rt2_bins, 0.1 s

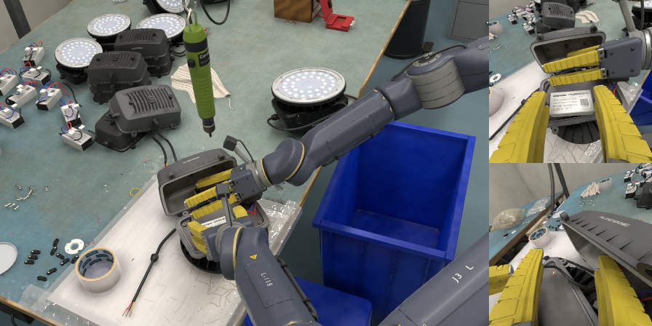R 730 356 78, 69 62 -37, 47 -77 -43, 88. L 633 393 95, 71 -42 -57, -51 -86 0, 77. Camera 80 889 964, 49 -53 -69, -78 -62 -8

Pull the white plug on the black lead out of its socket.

0 128 128 128 128 128 128 52 125 127 129 128 128 132 130
